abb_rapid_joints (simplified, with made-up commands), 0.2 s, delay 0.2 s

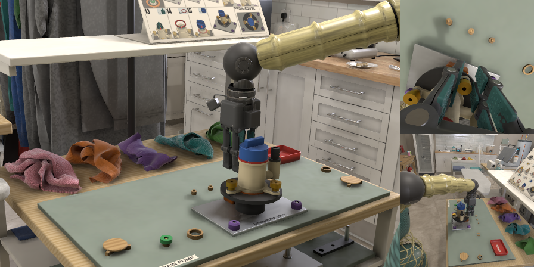R joints 148 40 35 109 -53 -72 47, 676 -262 107, -1 -1 -100, -10 -99 1, 22. Torso joints 405. Camera -42 660 533, 64 -71 -30, -73 -68 3
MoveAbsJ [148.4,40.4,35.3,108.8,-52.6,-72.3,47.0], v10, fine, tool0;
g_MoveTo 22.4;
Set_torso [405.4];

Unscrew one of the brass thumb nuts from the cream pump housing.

MoveAbsJ [146.9,41.8,38.0,109.0,-54.1,-73.4,34.9], v60, fine, tool0;
g_MoveTo 37.4;
Set_torso [404.3];
